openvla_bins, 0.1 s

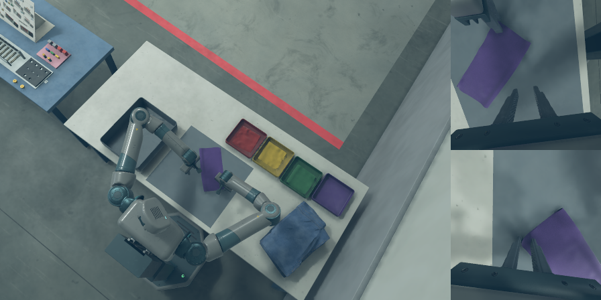R -14 238 2215, -9 31 95, -77 -63 13, 25. L -214 125 2156, -5 34 94, -63 72 -30, 42. Base. Camera 2976, 5 -34 -94

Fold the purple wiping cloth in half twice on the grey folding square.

127 128 128 128 128 128 45 128 128 128 128 128 128 83 128 128 128
